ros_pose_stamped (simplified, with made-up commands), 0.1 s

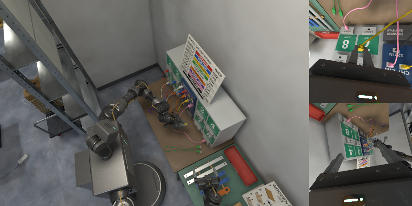R 540 -171 400, 18 80 -57, -98 22 0, 110. L 555 221 230, 67 -14 -73, 20 98 0, 15. Base. Camera 308 -339 1643, 5 50 -86, 96 -26 -10
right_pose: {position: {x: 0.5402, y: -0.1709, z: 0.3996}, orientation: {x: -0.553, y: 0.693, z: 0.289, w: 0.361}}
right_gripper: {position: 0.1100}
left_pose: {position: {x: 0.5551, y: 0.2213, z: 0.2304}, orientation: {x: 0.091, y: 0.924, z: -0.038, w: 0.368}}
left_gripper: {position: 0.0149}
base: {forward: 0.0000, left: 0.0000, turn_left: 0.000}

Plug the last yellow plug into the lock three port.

right_pose: {position: {x: 0.5404, y: -0.1712, z: 0.3995}, orientation: {x: -0.553, y: 0.693, z: 0.289, w: 0.361}}
left_pose: {position: {x: 0.5883, y: 0.2234, z: 0.2421}, orientation: {x: 0.002, y: 0.931, z: -0.001, w: 0.364}}
left_gripper: {position: 0.0000}
base: {forward: -0.0001, left: 0.0000, turn_left: 0.000}
